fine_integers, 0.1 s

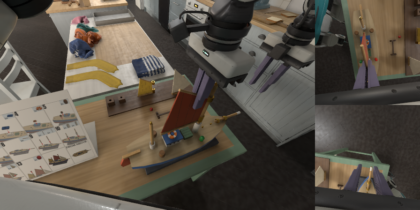R 573 -304 238, 1 1 -100, -85 -52 -1, 36. L 394 -57 295, -1 2 -100, 85 52 0, 3. Base. Head 9 51. Camera 145 12 572, 62 10 -77, 16 -99 0
57274,-30362,23839,-27306,15334,-14,3579,39430,-5677,29496,-15326,-27267,-191,314,0,0,0,1643,8852

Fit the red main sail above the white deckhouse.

57273,-30354,23855,-27299,15329,-11,3579,39370,-5593,28842,-15295,-27236,-275,71,-4,0,0,1643,8852
